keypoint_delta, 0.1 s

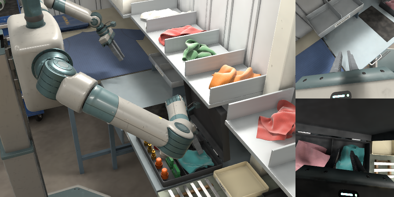R 199 1147 1224, 40 92 -3, 29 -16 -94, 46. L -176 1031 1861, 50 86 -8, -16 0 -99, 22. Base. Camera 1191, -1 58 82, 100 2 0

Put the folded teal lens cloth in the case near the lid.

R503515499500500501500500501 L500500500 B500500500
